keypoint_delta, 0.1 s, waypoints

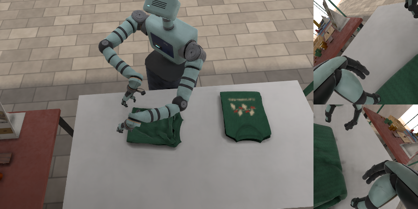R -215 1190 693, 13 99 1, -87 12 -47, 44, tips 13 11 104, 18 68 105, 3 68 105. L -228 1192 502, 12 99 -1, 99 -12 -7, 45, tips 12 -11 104, 18 -68 106, 4 -68 106. Base. Camera 1284, -3 87 50, 100 4 0

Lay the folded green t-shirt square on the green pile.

R502505493498500494504499503t500500500i500500500m500500500 L501504496507499502498501498t501500500i500501499m500500500 B500500500
